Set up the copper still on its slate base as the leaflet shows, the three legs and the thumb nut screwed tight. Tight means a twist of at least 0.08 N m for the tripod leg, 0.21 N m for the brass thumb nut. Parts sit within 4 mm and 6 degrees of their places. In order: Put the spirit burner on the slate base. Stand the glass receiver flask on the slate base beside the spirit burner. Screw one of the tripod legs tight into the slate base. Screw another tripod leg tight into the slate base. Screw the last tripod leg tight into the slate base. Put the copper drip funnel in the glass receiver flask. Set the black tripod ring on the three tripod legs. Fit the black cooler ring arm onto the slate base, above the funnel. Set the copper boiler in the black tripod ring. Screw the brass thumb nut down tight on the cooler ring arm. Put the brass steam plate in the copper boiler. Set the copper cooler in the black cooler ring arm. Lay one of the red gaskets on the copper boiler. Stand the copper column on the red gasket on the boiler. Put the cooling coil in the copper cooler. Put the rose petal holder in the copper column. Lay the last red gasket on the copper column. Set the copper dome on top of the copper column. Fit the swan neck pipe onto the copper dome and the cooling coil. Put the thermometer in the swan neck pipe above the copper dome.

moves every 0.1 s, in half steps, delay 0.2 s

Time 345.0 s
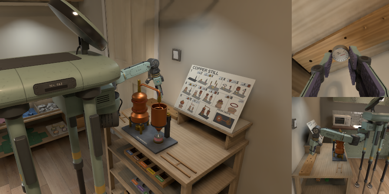C523 R527644610524597504485499599030e441606557

R461424425
R461426425
R461426423e452462475
R461428423
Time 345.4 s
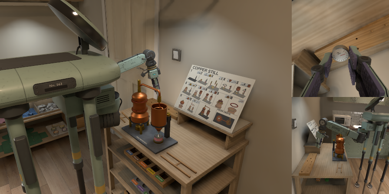C523 R520627595524597505485499599030e430598553

R461426423
R461426425
R463426424e465462470
R463426424e467460468
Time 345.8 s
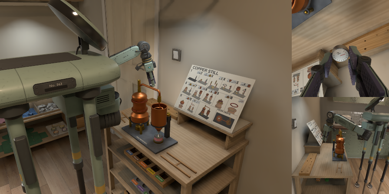C523 R511612579524597505485499599030e421591547

R461426423e469462467
R461428425e474466469
R461426423e476466469
R461428423e483476477
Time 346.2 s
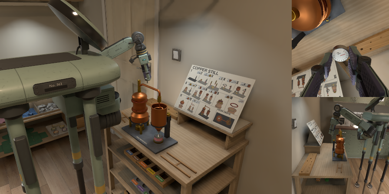C523 R502594561524597504485499599030e414583540

R462434427e492490490
R468456435e492500495
R474482446e483502489
R483506466e476498481
